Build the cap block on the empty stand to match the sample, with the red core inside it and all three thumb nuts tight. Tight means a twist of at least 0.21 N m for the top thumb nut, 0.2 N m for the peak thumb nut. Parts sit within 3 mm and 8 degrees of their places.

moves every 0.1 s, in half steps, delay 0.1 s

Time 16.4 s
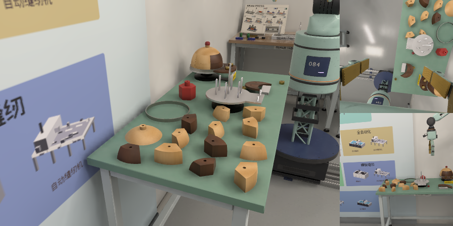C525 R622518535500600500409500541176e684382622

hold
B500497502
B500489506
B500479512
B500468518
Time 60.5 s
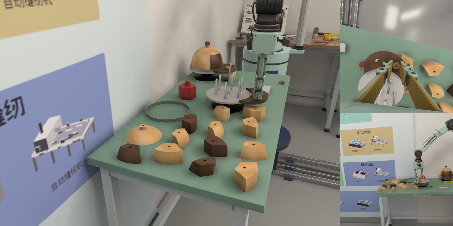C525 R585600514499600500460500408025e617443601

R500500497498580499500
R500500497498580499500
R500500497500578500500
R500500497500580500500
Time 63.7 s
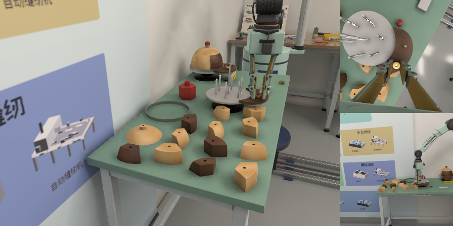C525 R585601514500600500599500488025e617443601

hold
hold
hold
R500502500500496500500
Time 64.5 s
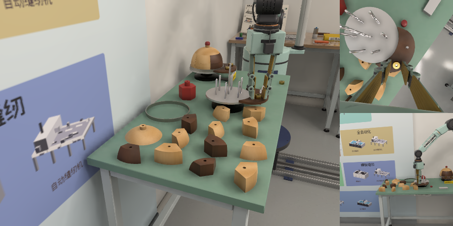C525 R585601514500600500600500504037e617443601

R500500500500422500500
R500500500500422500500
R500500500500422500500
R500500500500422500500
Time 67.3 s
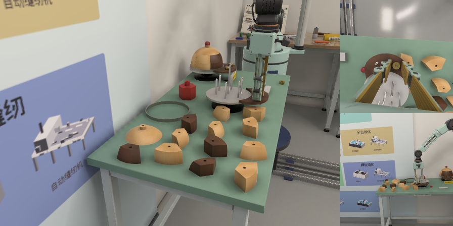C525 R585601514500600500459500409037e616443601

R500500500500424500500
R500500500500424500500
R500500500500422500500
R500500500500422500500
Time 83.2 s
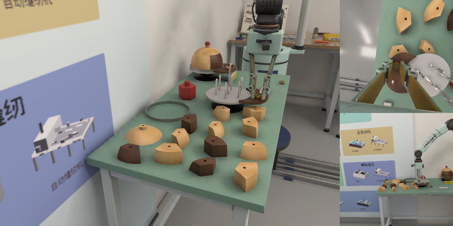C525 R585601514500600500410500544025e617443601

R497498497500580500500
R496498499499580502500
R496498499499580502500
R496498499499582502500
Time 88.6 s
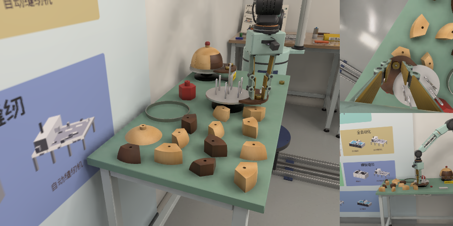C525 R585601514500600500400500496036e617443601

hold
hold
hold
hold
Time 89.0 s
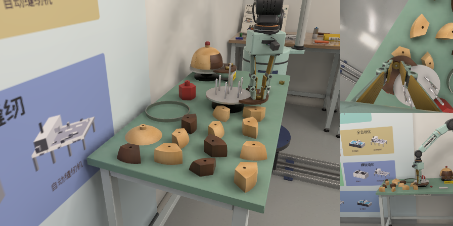C525 R585601514500600500400500496025e617443601

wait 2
R497500500500534500500
R497500500500570500500
R497500500500582500500
R497500500500580500500
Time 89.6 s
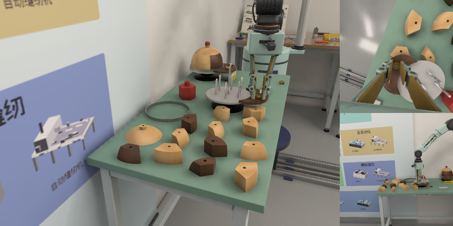C525 R585601514500600500402500522025e617443601

R497500500500582500500
R497500500500582500500
R497500500500580500500
R497500500500580500500
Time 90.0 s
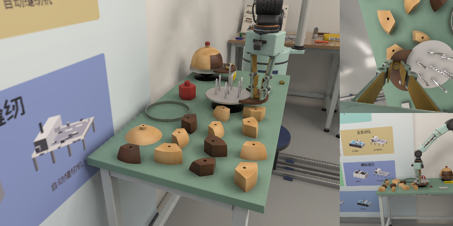C525 R585601514500600500434500575025e617443600

R497500500500582500500
R497500500499582502500
R497500500499582502500
R497498500500576500500
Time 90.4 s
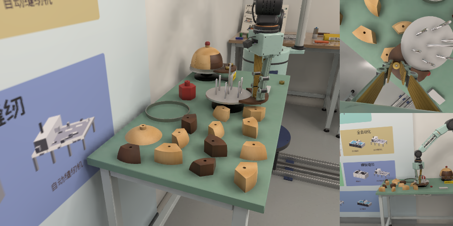C525 R585601514500600500489500599025e617443601

R497498500500546500500
R497498500500516500500
hold
hold
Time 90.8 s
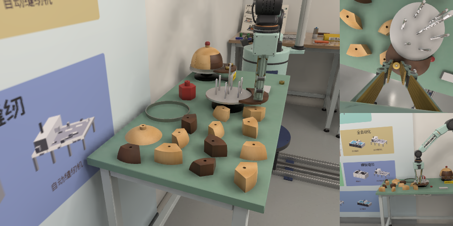C525 R585601514500600500525500597025e616443601

R497498500499516502500
R497498500499534502500
R497498500500540500500
R497498500500538500500
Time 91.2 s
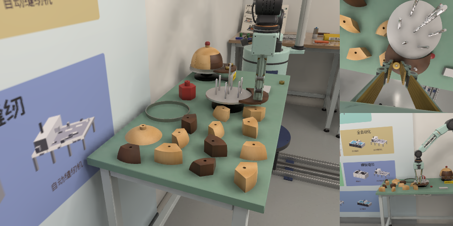C525 R585601514500600500537500593025e616443601

R500500500500484500500
hold
hold
hold
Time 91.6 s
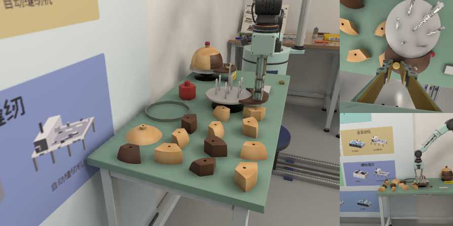C525 R585601514501600500537500593025e616443601

hold
R500500500500536500500
R500500500500570500500
R500500500500578500500
R500500500500578500500
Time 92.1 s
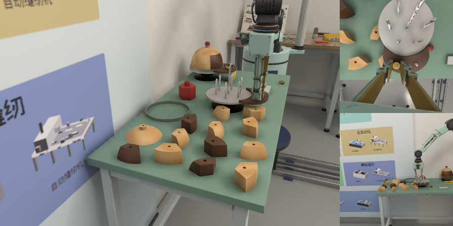C525 R585601514500600500561500579025e616443601

R500500500500580500500
R500500500500560500500
R500500500500528500500
hold
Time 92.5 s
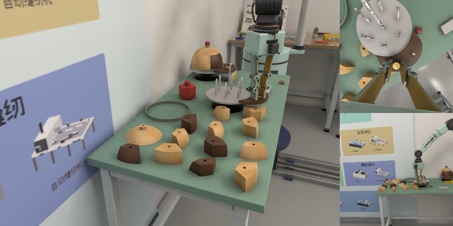C525 R585601514500600500593500537026e616443601

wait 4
R501502498
hold
hold
R500500500
hold
hold
hold
R500500500500500500513
hold
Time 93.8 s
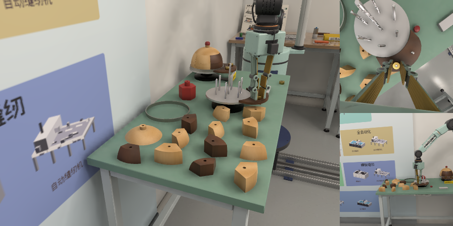C525 R585601514500600500594500534025e617443601

hold
hold
R500498500
R502486501500498500500
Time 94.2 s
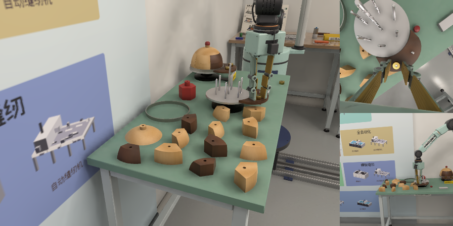C525 R585601514500600500594500534039e617443601

R506472505500494500500
R519462524501480498500
R531464546503464500500
R543478567503448500500
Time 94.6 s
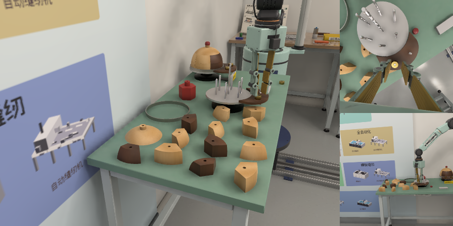C525 R587596516500600500591500541039e618439604

R551498579504438498500
R552512583504436498500
R557512584505434497506
R557512584505434497500
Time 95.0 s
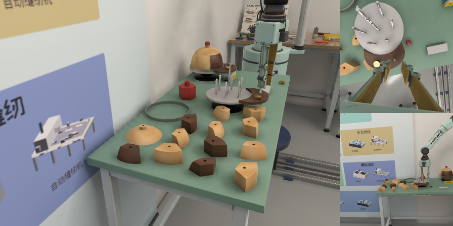C525 R598595532500600501565500576039e625429614

R555514583507434495500
R554514584505434494500
R555514583505434494500
R555512583507436495500
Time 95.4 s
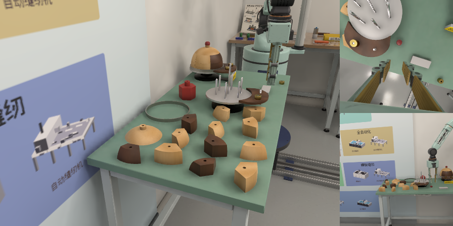C525 R610598551500600502519498598045e631423622

R555514583507436495500
R555514583505436494500
R555514586505434494500
R554514584505434494500
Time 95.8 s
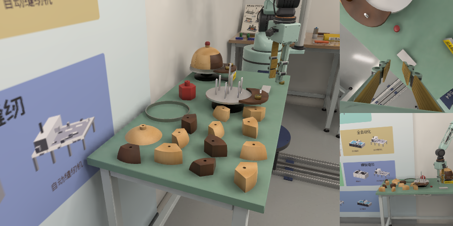C525 R622601569500600504469496595045e637418629

R555514583507436492500
R555514583505436491500
R555514583505434491500
R551516579505438491500
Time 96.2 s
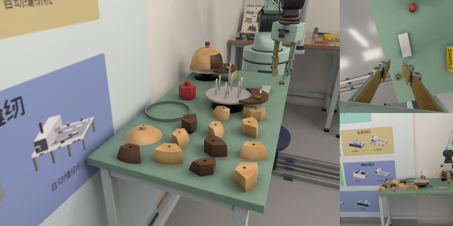C525 R635604588501600506426496567045e643414634

R547518571504446493500
R535520552505460494500
R521518531504476495500
R507512514504490495500
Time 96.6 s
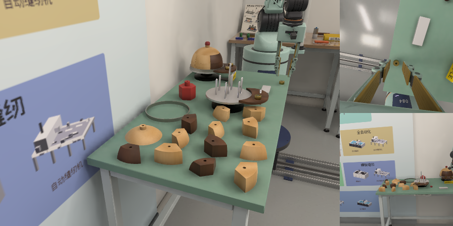C525 R645607603501600508405499532045e648413636

hold
R500500497
hold
R500502500
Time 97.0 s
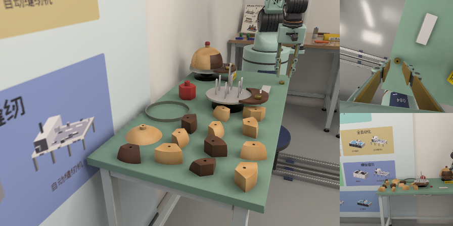C525 R646609604502600509404500527045e648413635

R496512499
R493524499
R493532499
R497530500
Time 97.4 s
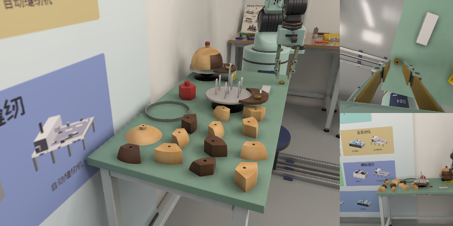C525 R645612604503599510404500527045e647415631

R500524500
R502520501
R500512500
R500506500
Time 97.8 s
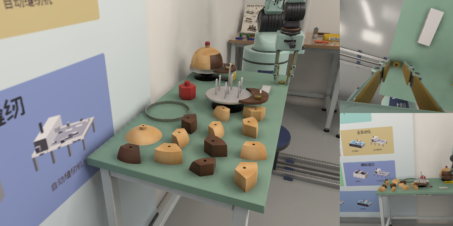C525 R645618604503599510404500527045e646419625

hold
hold
hold
R500500500500498500460
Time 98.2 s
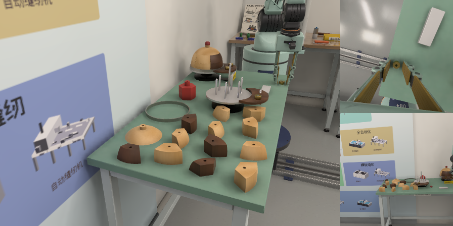C525 R645618604503599510404500527045e646420624

R500500500500498500460
R500500500500500500460
R500500500500502500460
hold
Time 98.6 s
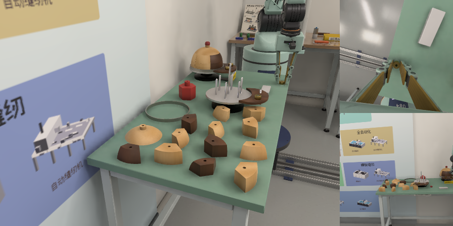C525 R645618604503599510404500527026e646420624

hold
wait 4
R498488499500496500500
R495474493500492500500
R486464480498478499500
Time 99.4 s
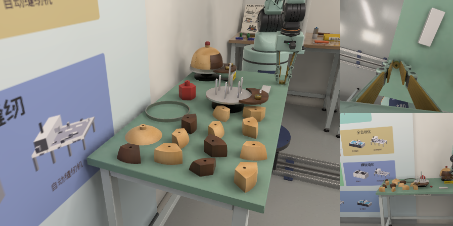C525 R645618604503599510403500526025e646419625

R476464463497462497500
R467472453497450497500
R461482445494444498500
R459486443494440498500
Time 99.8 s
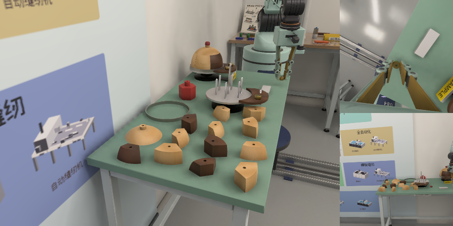C525 R640610597502600509400503500025e644415631

R461486445494440500500
R459486443493440502500
R461486442493438502500
R461486442493438502500
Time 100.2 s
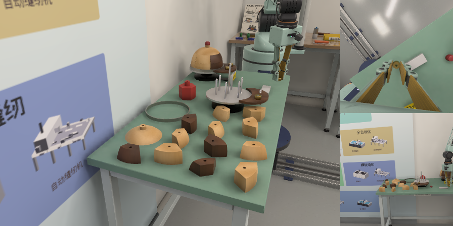C525 R631607585502600506411504455025e640416630

R461486445493440502500
R461486445493440502500
R461484445495440503500
R459484443495440503500
